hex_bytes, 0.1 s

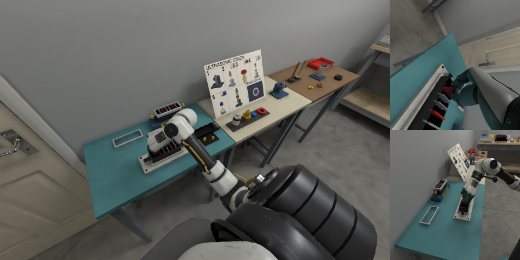R -163 572 420, -25 88 40, -84 1 -55, 0, tips 15 40 124, 23 54 125, 7 53 125, -10 42 56, -22 42 51. Base. Head -41 47. Camera 653, 0 73 68, 100 0 0

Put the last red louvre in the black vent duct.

80B805818800800800FEF800800800800800800800800800800800800800800800800800800800800
